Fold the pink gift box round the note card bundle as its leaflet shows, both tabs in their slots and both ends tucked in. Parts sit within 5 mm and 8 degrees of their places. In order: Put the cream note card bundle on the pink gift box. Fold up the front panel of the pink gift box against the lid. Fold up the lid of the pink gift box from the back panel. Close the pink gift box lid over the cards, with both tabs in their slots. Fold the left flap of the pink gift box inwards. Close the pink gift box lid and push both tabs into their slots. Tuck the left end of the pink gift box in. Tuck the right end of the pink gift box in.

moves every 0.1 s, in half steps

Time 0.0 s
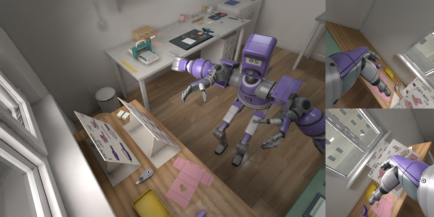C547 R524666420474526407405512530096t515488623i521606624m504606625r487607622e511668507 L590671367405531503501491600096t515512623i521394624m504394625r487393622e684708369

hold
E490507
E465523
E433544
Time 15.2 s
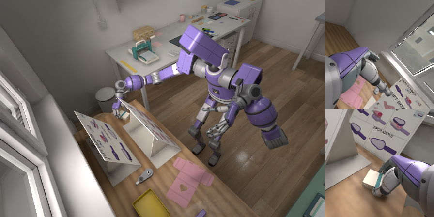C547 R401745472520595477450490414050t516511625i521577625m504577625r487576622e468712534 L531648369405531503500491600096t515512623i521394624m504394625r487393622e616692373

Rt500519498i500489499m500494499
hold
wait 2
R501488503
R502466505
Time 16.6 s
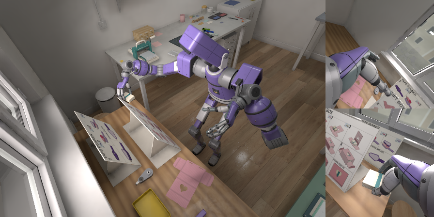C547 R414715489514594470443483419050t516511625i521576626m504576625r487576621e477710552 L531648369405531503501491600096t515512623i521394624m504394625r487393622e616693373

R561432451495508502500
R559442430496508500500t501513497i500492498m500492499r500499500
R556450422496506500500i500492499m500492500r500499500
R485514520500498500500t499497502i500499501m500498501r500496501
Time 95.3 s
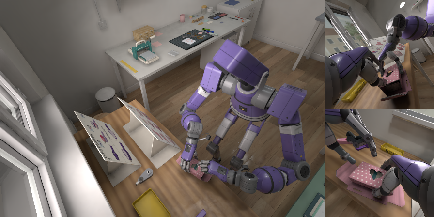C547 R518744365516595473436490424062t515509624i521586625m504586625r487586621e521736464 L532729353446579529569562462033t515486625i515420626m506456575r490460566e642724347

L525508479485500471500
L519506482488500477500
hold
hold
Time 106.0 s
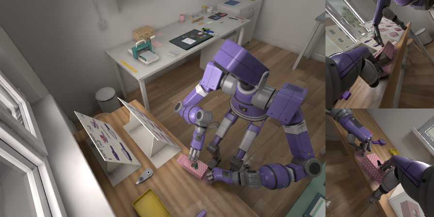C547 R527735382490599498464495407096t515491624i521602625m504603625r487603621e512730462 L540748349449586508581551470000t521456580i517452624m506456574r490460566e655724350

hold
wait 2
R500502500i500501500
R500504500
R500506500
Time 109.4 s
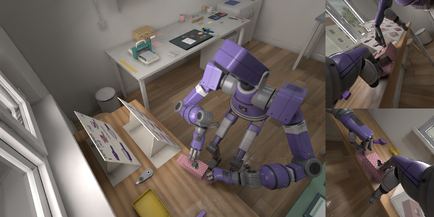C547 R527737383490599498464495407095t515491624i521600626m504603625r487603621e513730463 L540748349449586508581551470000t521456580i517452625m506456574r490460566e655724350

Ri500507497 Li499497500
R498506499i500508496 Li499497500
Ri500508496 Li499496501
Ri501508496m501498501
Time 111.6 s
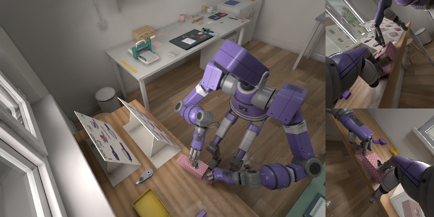C547 R527737382490599498464495407094t515491624i521601626m504601625r487603621e513730463 L541748349449586508581551470000t521456580i517450625m506456574r490460566e656724350

R495498496i500507496 Li499494501
R496500498i500504499m500502500 Li499494501
Ri501500500 Li499494501
Ri500498501 Li499494501
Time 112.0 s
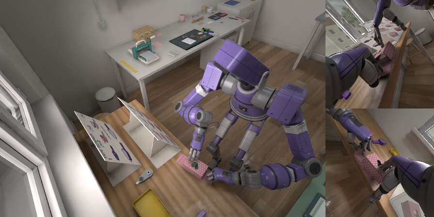C547 R527736382490599498464495407096t515491624i521605624m504602625r487603621e512730462 L541748349449586508581550470000t521456580i517450625m506456574r490460566e656724350

Li499494501
Li499494501
Li499494501
Li499494501
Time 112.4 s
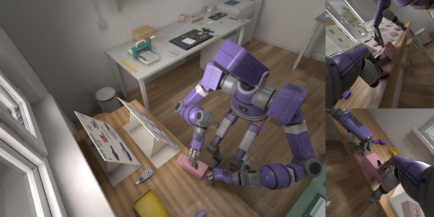C547 R527736382490599498464495407096t515491624i521602625m504603625r487603621e512730462 L541748349449586508581550470000t521456580i517450625m506456574r490460566e656723350

Li499494501
Li499494501
Li499494501
Li499494501
Li499494501
R497502497
R497504497
Ri500501499
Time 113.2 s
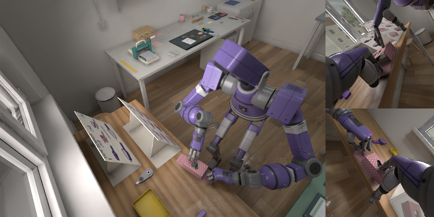C547 R526737382490599499464495407095t515491624i521601626m504603625r487603621e512730462 L541748349449586508581550470000t521456580i517450625m506456574r490460566e656723350

hold
Ri500502499
hold
Ri500504498
Ri500505498
Ri500506497
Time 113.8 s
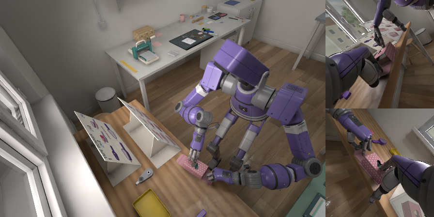C547 R526737382490599499464495407095t515491624i521600626m504603625r487603621e512730462 L541748349449586508581550470000t521456580i517450625m506456574r490460566e656723350

Ri501507497
Ri501508497
R498502499i501508496
Ri500508496
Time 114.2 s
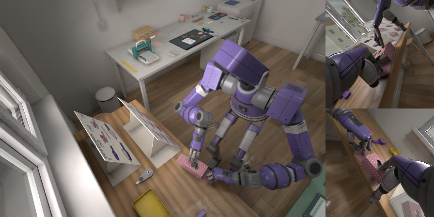C547 R526737382490599498464495407096t515491624i521603625m504603625r487603621e512730462 L541748349449586508581550470000t521456580i517450625m506456574r490460566e656723350

Ri500503499m500499500
Ri500499500
Ri500497501
R497502497
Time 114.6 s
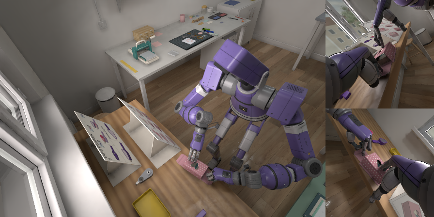C547 R526737382490599498464495407096t515491624i521603625m504603625r487603621e512730463 L541748349449586508581550470000t521456580i517450625m506456574r490460566e656723350

hold
R498500499
Ri500502499 Li499494501
Li499494501
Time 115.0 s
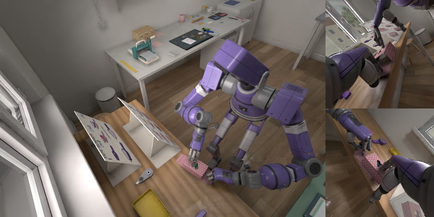C547 R526737382490599498464495407095t515491624i521601626m504602625r487603621e512730462 L541748349449586508581550470000t521456580i517450625m506456574r490460566e656723350

Ri500503499 Li499494501
Li499494501
Ri500505498 Li499494501
Li499494501
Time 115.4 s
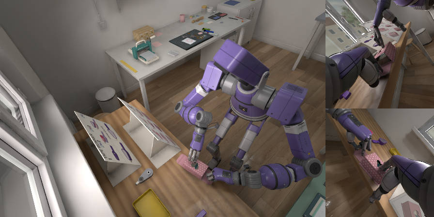C547 R526737382490599499464495407095t515491624i521601626m504602625r487603621e512730462 L541748349449586508581550470000t521456580i517450625m506456574r490460566e656723350

Ri500504498 Li499494501
R499500497 Li499494501
R497498497i500505498 Li499494501
R497496497 Li499494501
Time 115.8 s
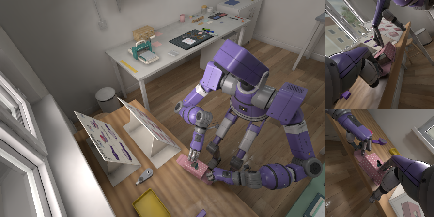C547 R526736381490599499464495407095t515491624i521601626m504602625r487603621e512730462 L541748349449586508581550470000t521456580i517450625m506456574r490460566e656723350

R497496497i500505497 Li499494501
R496500498i500506497 Li499494501
R496504498i501507497 Li499494501
R498506499i501507496 Li499494501
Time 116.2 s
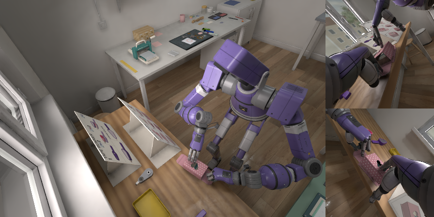C547 R526736381490599498464495407096t515491624i521603625m504602625r487603621e512730462 L541748349449586508581550470000t521456580i517450625m506456574r490460566e656723350

Ri501507496 Li499494501
Ri500503499
Ri500499500
Ri500497501m500501500
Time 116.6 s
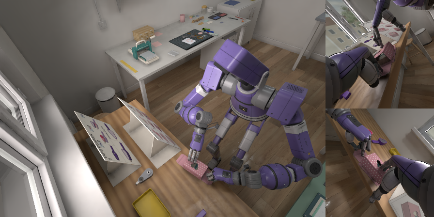C547 R526736381490599498464495407096t515491624i521603625m504602625r487603621e512730462 L541748349449586508581550470000t521456580i517450625m506456574r490460566e656723350

hold
hold
R498502499
hold
R500504500i500502499
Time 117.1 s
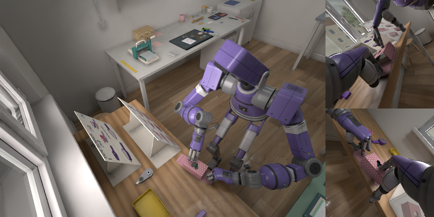C547 R526736381490599498464495407095t515491624i521601626m504603625r487603621e512730462 L541748349449586508581550470000t521456580i517450625m506456574r490460566e656723350

hold
R500504500
R499504502i500504499 Li499495501
hold
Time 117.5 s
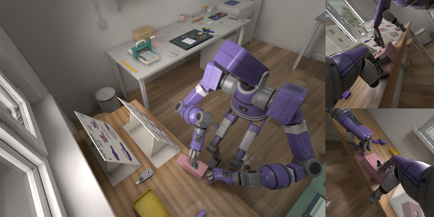C547 R526737381490599498464495407095t515491624i521600626m504603625r487603621e512730463 L541748349449586508581550470000t521456580i517450625m506456574r490460566e656723350

Ri500504498
Rm500499500
Ri500501500
Ri500501499
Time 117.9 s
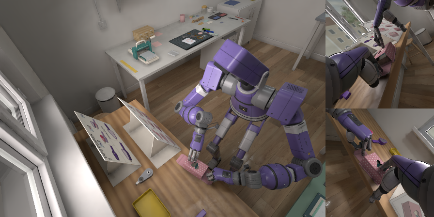C547 R526737382490599498464495407095t515491624i521602626m504603625r487603621e512730463 L541748349449586508581550470000t521456580i517450625m506456574r490460566e656724350

hold
hold
Ri500500501
R498500499500500504500
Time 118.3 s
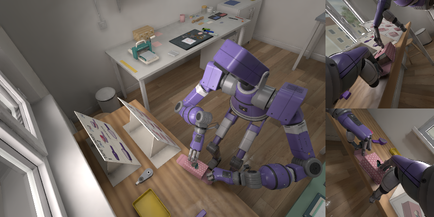C547 R526737382489599499464495407096t515491624i521603625m504603625r487603621e512730463 L541748349449586508581550470000t521456580i517450625m506456574r490460566e656724350

R498498499501500512500e492494494
R497498497501498516500
R495498496502498519500
R497498497503500517500
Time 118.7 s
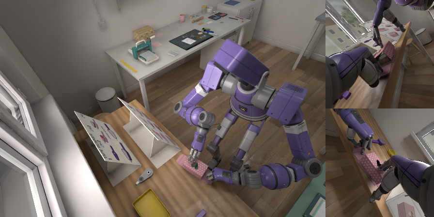C547 R525736381477597499465491407096t515491624i521603625m504602625r487603621e511729461 L541748349449586508581550470000t521456580i517450625m506456574r490460566e656723350

R499500497500500513500
R499502497500500509500
R498504499
R498504499
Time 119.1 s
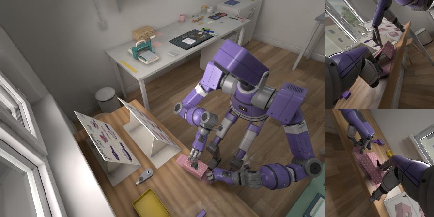C547 R525736381472596500466490407096t515491624i521603625m504602625r487603621e511729459 L541748349449586508581550470000t521456580i517450625m506456574r490460566e656723350

hold
Ri500499500
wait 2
Ri500499501
hold
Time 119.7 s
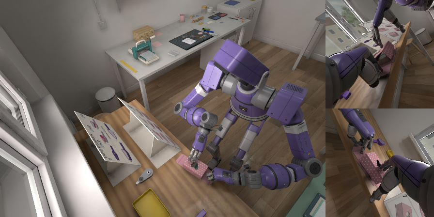C547 R525736381472596500466490407096t515491624i521603625m504602625r487603621e511729459 L541748349449586508581550470000t521456580i517450625m506456574r490460566e656723350

hold
R500504500
R500506500
R498506499
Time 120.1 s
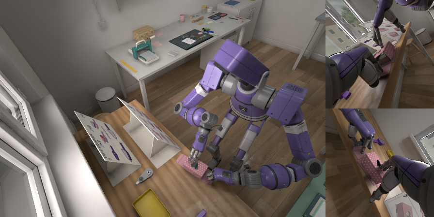C547 R525737381472596500466490407095t515491624i521602625m504602625r487603621e511729460 L541748349449586508581550470000t521456580i517450625m506456574r490460566e656723350

R498506499
hold
hold
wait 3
R498502499
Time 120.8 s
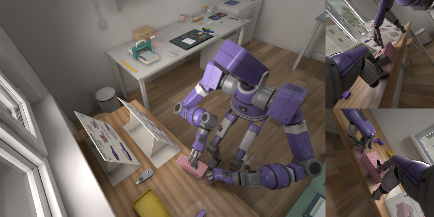C547 R525737381472596500466490407095t515491624i521602625m504602625r487603621e511729460 L541748349449586508581551470000t521456580i517450625m506456574r490460566e656723350

R498504499
Ri499500500
R498504499
hold
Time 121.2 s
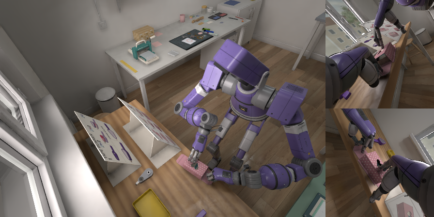C547 R525738381472596500466490407096t515491624i520602625m504602625r487603621e512729460 L541748349449586508581550470000t521456580i517450625m506456574r490460566e656723350

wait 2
R498506499
R498508499i501500500
R498508499
R498510499
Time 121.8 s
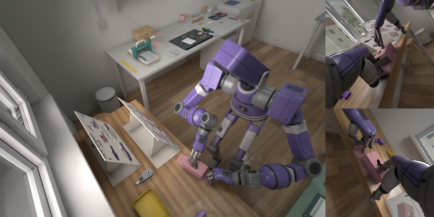C547 R525738381472596499466489407096t515491624i521602625m504602625r487603621e512729461 L541748349449586508581550470000t521456580i517449625m506456574r490460566e656723350

hold
hold
hold
R495488491500504491500 L499488497502504501500
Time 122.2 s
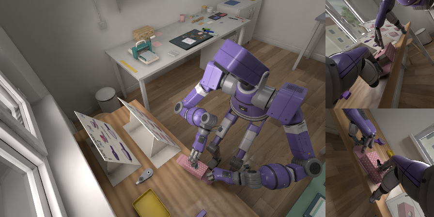C547 R525738381472596498466488407096t515491624i520603625m504602625r487603621e512729462 L541748349449586507581550470000t521456580i517449625m506456574r490460566e656723350

R489472482493510481500 L503462493507508503500i499496500
R481470469485518471500 L512440483516518514500i500498500
R480476462478524461500 L522434475520526523500i500501500
R477486459475528458500 L523442473520526523500i500502500
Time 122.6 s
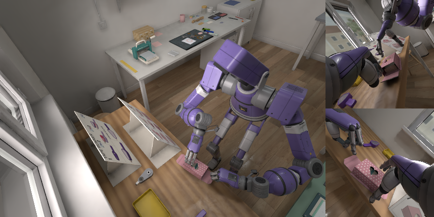C547 R522733374496599488449488415096t515491624i521602625m504602625r487603621e514730458 L544736346442578525570563466000t521456580i517451625m506456574r490460566e655722349

R476492461474526460500 L516460479518522519500
R480496467480522467500 L507480490510512511500
R487498476485516475500e512508499
R492498488491508487500 L500500500
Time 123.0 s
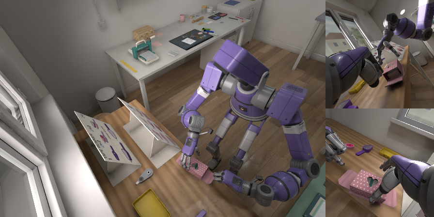C547 R519732366515595474435490425096t515491624i521602625m504602625r487603621e518733457 L545731344439572534563569465000t521456580i517453624m506456574r490460566e653723349

hold
hold
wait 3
R502500501
hold
